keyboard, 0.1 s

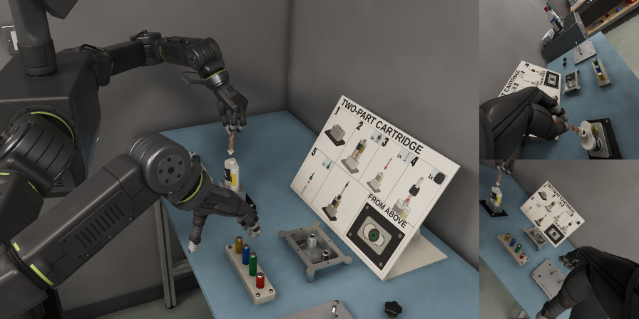R -33 489 601, 0 100 0, 85 0 53, 81, tips 13 -10 103, 18 89 104, 3 90 105, -11 90 102, -24 88 86. L -24 548 1102, 0 100 0, -79 0 62, 1, tips 12 -32 104, 20 -42 105, 4 -48 106, -9 -36 47, -18 -35 43. Camera 772, 0 50 87, 100 0 0

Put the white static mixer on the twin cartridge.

L> f2 x1
